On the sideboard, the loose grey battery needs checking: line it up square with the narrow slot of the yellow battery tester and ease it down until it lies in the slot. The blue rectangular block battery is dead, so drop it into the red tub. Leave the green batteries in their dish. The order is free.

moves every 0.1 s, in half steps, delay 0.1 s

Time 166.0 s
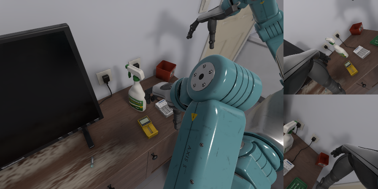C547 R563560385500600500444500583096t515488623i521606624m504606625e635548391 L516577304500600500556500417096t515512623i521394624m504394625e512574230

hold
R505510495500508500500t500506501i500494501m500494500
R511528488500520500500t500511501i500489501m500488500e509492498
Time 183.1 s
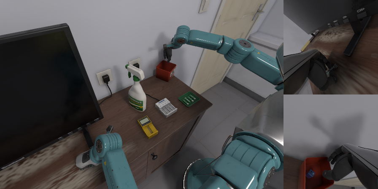C547 R542614438500600500481500598033t515523624i521570625m504570625e617577393 L447651288500600500598500522000t518465606i519444607m506456572e510610231

R498502485499494502500t500492500i500509500m500509500 L500496500m500500497
R496502468499488504500t500487500i500514500m500514500 L500488500t500495498m500500497
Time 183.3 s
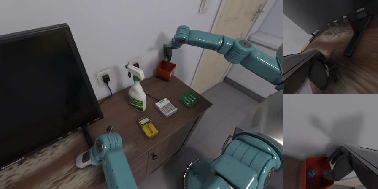C547 R542615438500600500481500598035t515522624i521572625m504572625e617577393 L447651288500600500598500522000t518465605i519444607m506456571e510610231

R494502451496484507500t501483500i500517500m501517500 L499474502m500500497
R491504438496480509500t501482500i500517500m501517500 L501460502500504500500i501505498m500500497
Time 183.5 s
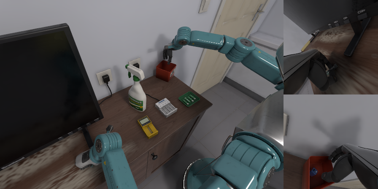C547 R542615434498600500476500597052t515514625i521581625m504581625e620577396 L447650288500600500598500522000t518465605i519444607m506456569e510610231

R491506432496478509500t500481500i500518500m500518500 L514446510500520500500
R491508432494476509500t500484499i500514500m500517500 L530440520500540500500t501495498m500500497
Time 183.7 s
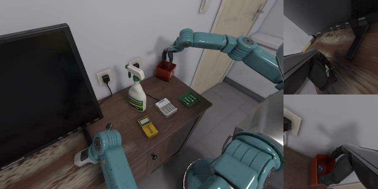C547 R540615427494600498468500595075t515502625i521592625m504592625e623576399 L447645289500600500598500519000t518465606i519445607m506456567e510609231

R488510433494476509500t500489498 L541452527500552500500
R488510433494476507500i500504499 L542472529500558500500
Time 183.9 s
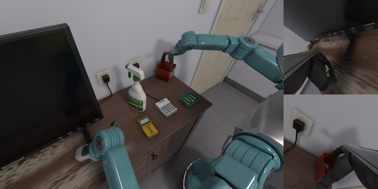C547 R539616420491600496460501592096t515492624i521603625m504603625e626577401 L451638291500600500600500503000t518465606i519445608m506456565e511611231

R488510433492476506500 L542488529500560500500m500499498
R488510435492478508500i500503499 L542494528500560500500
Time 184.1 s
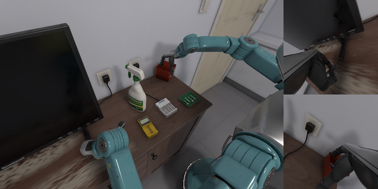C547 R538617412490599493452501588096t515489623i521603625m504606625e627578402 L456636294500600500598500481000t518465606i519445608m506456564e512614230

R488508435492478508500 L542498528500560500500
R488508435492476506500 L542500528500560500500
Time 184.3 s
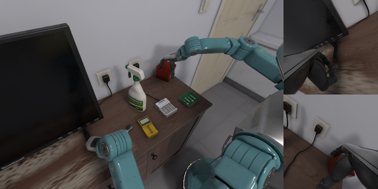C547 R537618405487599489445502584096t515488623i521605624m504606625e628579403 L460636297499600500592501460000t518465606i519445608m506455563e514617229

R488508435492476506500 L542500528501560498500
R488510435492476508500 L542500529501560498500e503500495
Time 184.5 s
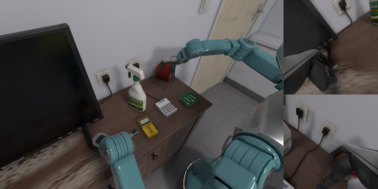C547 R535619398486598486438503579096t515488623i521606624m504606625e629580403 L465636300499600500581501441000t518465606i519445608m506455563e515619228

R488510435492476508500 L542500529500560500500
R488510433490476506500 L542500528500560500500
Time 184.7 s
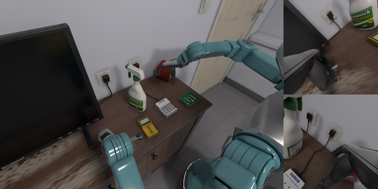C547 R534620391484597482431503573096t515488623i521606624m504606625e628581404 L469636303500600500566500425000t518465606i519445608m506455563e516619228

R490508433490476506500 L542498528500560500500
R490508433490476506500 L542500528501560498500
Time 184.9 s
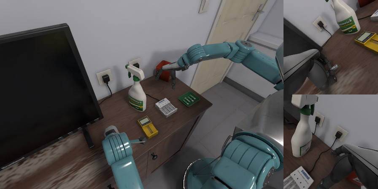C547 R533621384484596477425504566096t515488623i521606624m504606625e628583404 L474636306499600500548500412000t518465606i519445608m506455563e516619228

R488508435491478504500 L542500528501560498500
R485508432491478504500 L542502528501560498500
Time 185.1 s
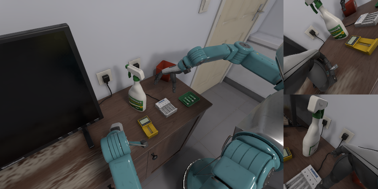C547 R532622377485595473420504560096t515488623i521606624m504606625e627585403 L478636309500600500528500404000t518465606i519445608m506455563e515618229

R487508432491476504500 L542500528500560500500
R487508432490476506500 L542500528500560500500
